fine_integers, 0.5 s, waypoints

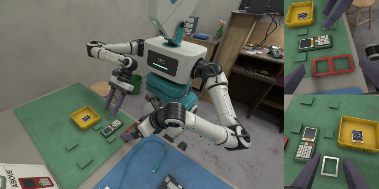R 464 -55 39, 59 5 -80, 8 -100 0, 54. L 454 117 47, 5 -64 -76, -100 -7 0, 128. Base. Camera 726 409 538, -58 -54 -61, -70 71 4
46372,-5487,3905,-29527,-1200,-9748,5371,45406,11742,4741,18900,-17540,6882,12800,0,0,0

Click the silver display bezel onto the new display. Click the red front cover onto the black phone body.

46399,-5491,2285,-29576,-1187,-9711,5371,45536,10263,3488,18905,-17547,6880,12800,-12,2,1
